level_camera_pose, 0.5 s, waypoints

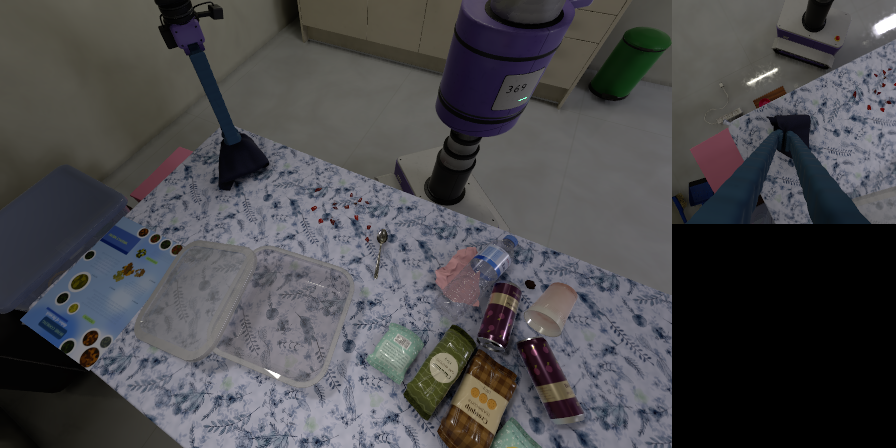R -339 610 703, 0 100 0, 46 0 -89, 3. Camera 720, -4 85 53, 100 5 0
R415652426500600500546500411003

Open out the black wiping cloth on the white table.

R412628429500600500546500411006
